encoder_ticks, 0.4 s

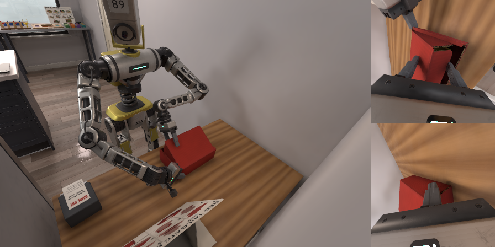R joints 46 27 -54 58 101 -59 12, 541 -90 852, 11 76 -64, -10 -64 -77, 0. L joints 61 15 -93 113 25 -92 0, 401 -23 923, 57 -8 -82, -81 11 -58, 70. Torso joints 483. Base. Camera 855 -488 1567, -50 61 -61, 73 68 8
2566,2351,1433,2709,3195,1371,2185,0,2747,2218,993,3333,2338,1005,2045,70,483,0,0,2048

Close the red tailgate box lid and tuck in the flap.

2566,2351,1433,2708,3195,1371,2184,0,2760,2200,1071,3223,2544,1021,1933,70,483,0,0,2048
